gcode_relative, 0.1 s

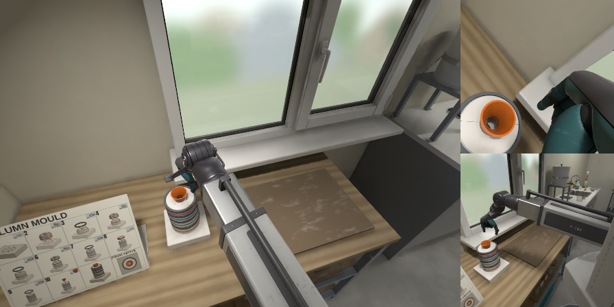R 434 543 291, 1 -2 -100, 57 82 -1, 43, tips 15 5 122, 15 90 122, 6 36 87, -9 31 78, -18 32 70. Base. Camera 29 207 883, 68 29 -68, 40 -92 0

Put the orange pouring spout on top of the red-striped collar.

G91 G1 X10.9 Y-21.9 Z2.0 A0.0 B0.0 C0.0 S42.6
